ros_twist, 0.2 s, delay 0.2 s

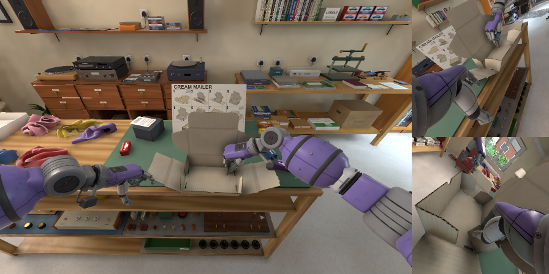R 572 -96 891, 19 6 -98, 22 97 10, 0, tips 22 43 124, 17 52 124, 6 45 62, -10 44 56. L 450 216 911, 2 -12 -99, -80 60 -9, 51, tips 15 -2 124, 15 -92 126, 6 -44 74, -10 -40 66. Base. Head 0 38. Camera 154 0 1370, 79 0 -62, 0 -100 0

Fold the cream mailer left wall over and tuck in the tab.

right_twist: {linear: {x: 0.015, y: 0.003, z: 0.001}, angular: {x: 0.00, y: 0.00, z: 0.58}}
right_gripper: {position: 0.000}
right_thumb: {thumb_x: 0.000, thumb_y: 0.000, thumb_z: 0.000}
right_index: {index_x: 0.000, index_y: 0.000, index_z: 0.000}
right_middle: {middle_x: 0.000, middle_y: 0.000, middle_z: 0.000}
right_ring: {ring_x: 0.000, ring_y: 0.000, ring_z: 0.000}
left_twist: {linear: {x: 0.000, y: 0.000, z: 0.000}, angular: {x: 0.00, y: 0.00, z: 0.00}}
left_gripper: {position: 0.051}
left_thumb: {thumb_x: 0.000, thumb_y: 0.000, thumb_z: 0.000}
left_index: {index_x: 0.000, index_y: 0.000, index_z: 0.000}
left_middle: {middle_x: 0.000, middle_y: 0.000, middle_z: 0.000}
left_ring: {ring_x: 0.000, ring_y: 0.000, ring_z: 0.000}
cmd_vel: {linear: {x: 0.000, y: 0.000}, angular: {z: 0.00}}
head: {pan: 0.00, tilt: 0.00}
